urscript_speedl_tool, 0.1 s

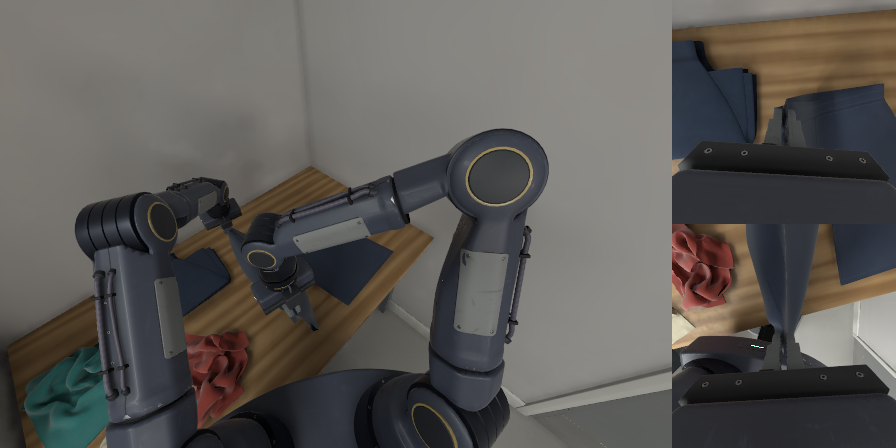R -94 538 233, 6 100 -7, 80 0 60, 6. L -371 647 566, -20 94 27, 80 0 60, 6. Base. Head -12 48. Camera 1602, 0 74 67, 100 0 0

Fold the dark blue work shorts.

speedl(in_tool([0.000, 0.000, 0.000, 0.00, 0.00, 0.00]), a=5) # right
rq_move(239) # right
speedl(in_tool([0.000, 0.000, 0.000, 0.00, 0.00, 0.00]), a=5) # left
rq_move(240) # left
set_base([0.000, 0.000, 0.00])
set_head([0.00, 0.00])
